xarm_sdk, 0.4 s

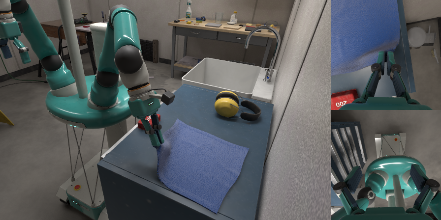R 365 66 228, 0 0 -100, 0 -100 0, 96. L 373 648 100, 10 41 -91, 97 -23 1, 4. Camera 776 876 491, -76 -38 -53, -46 89 2
right.set_servo_cartesian([365.2, 66.2, 228.5, -179.9, 0.0, 0.0])
right.set_gripper_position(850)
left.set_servo_cartesian([373.0, 647.6, 100.4, 179.6, -25.1, 77.2])
left.set_gripper_position(34)

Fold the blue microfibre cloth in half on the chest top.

right.set_servo_cartesian([365.2, 66.4, 228.4, -180.0, 0.0, 0.0])
left.set_servo_cartesian([382.8, 674.9, 108.1, 179.9, -23.0, 77.0])
left.set_gripper_position(50)
